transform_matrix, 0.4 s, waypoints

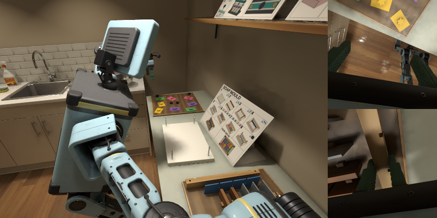R 460 -619 49, 0 0 -100, -18 -98 0, 24. L 397 447 281, 0 0 -100, 0 -100 0, 110. Base. Camera 117 -729 674, 26 83 -49, 94 -33 -4
right matrix: 0.983 -0.183 -0.002 0.460 -0.183 -0.983 -0.001 -0.619 -0.002 0.001 -1.000 0.049; gripper: 0.024
left matrix: 1.000 0.000 0.000 0.397 0.000 -1.000 0.000 0.447 0.000 0.000 -1.000 0.281; gripper: 0.110
base: 0.000 0.000 0.000

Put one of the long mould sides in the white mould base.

right matrix: 0.983 -0.182 -0.003 0.460 -0.182 -0.983 -0.002 -0.619 -0.002 0.002 -1.000 0.082; gripper: 0.000
left matrix: 1.000 0.001 0.000 0.397 0.001 -1.000 0.001 0.447 0.000 -0.001 -1.000 0.281
